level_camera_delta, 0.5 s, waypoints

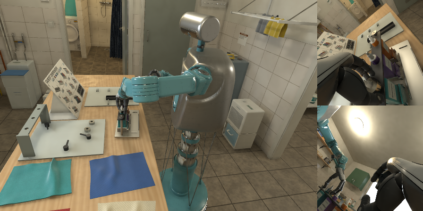R -21 536 1282, -51 37 -78, -21 -93 -31, 22, tips 17 21 106, 17 72 108, 6 44 74. L -158 592 962, 0 100 -1, 55 -1 -83, 44, tips 15 -17 124, 24 -76 125, 6 -76 126. Base. Camera 740, 4 49 87, 100 -8 0

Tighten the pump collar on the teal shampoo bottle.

R500500500500500500501t500500500i500500500m500500500 L496500500500397501501t500500500i500500500m500500500 B500500500
